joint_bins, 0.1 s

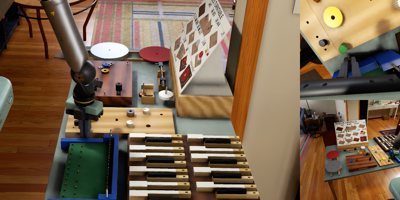R joints -1 29 -7 131 9 20 -82, 414 -36 801, 0 0 -100, 93 -36 0, 7. Torso joints 485. Base. Camera 542 -1275 1673, 5 86 -51, 100 -4 5

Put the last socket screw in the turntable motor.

121 117 124 127 125 139 137 0 128 128 128 128
